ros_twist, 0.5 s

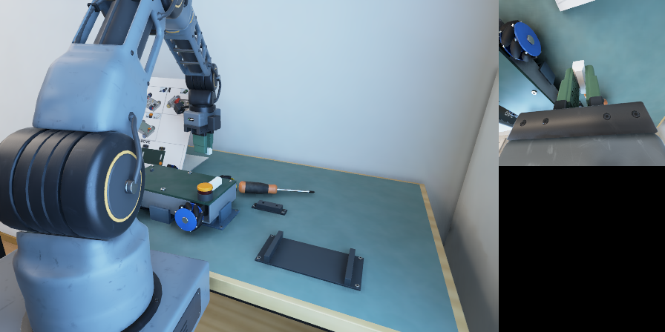R 573 71 102, 0 0 -100, 97 -26 0, 13. Base. Camera -190 -256 362, 91 23 -35, 26 -97 3

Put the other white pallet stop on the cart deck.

twist: {linear: {x: -0.075, y: 0.044, z: 0.029}, angular: {x: -0.01, y: 0.00, z: -0.78}}
gripper: {position: 0.000}
cmd_vel: {linear: {x: 0.000, y: 0.000}, angular: {z: 0.000}}
